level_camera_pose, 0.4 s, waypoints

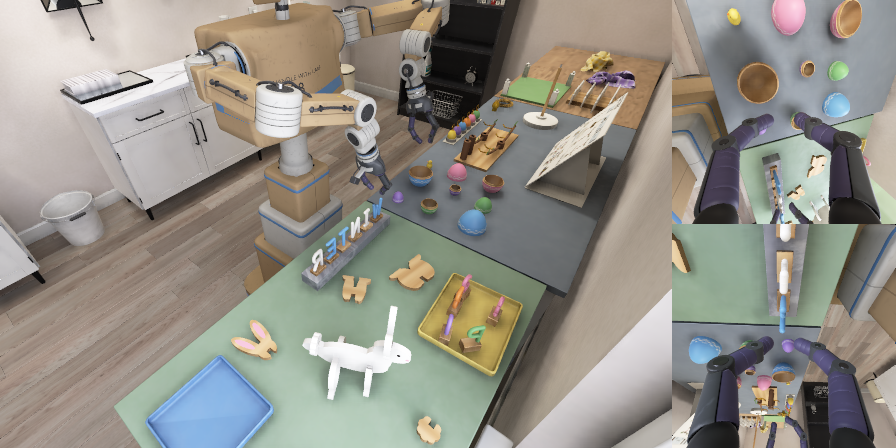R 108 629 868, 22 94 26, -76 0 64, 23, tips 0 -20 146, 0 19 147. L 292 590 1095, 26 94 -22, 72 -34 -61, 23, tips 0 20 146, 0 -20 147. Base. Camera 1547, -2 66 75, 100 2 0
R527657467522594526424500564023t500500500i500500500 L573648524526594478572466439023t500500500i500500500 B500500500

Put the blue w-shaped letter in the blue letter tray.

R528676468522594526424500564023 Lt500500501
